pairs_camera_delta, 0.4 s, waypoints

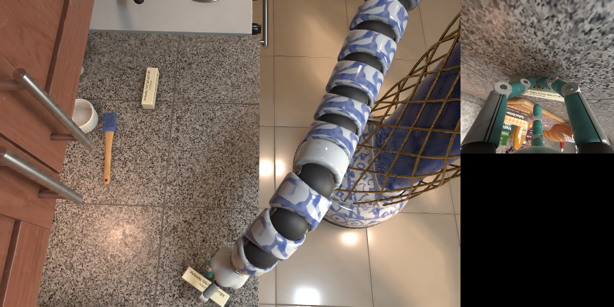R -43 298 891, -43 49 76, 38 86 -34, 38, tips 0 -12 147, 10 6 147, -50 30 147. Camera 967, 0 -34 -94

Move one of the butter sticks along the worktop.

position x=-2 y=+6 z=+7 rotation rx=+0.2 ry=-0.2 rz=-0.3 grip=-1 thumb thumb_x=+0 thumb_y=+0 thumb_z=-1 index index_x=+0 index_y=+0 index_z=+0 middle middle_x=+0 middle_y=+0 middle_z=+0
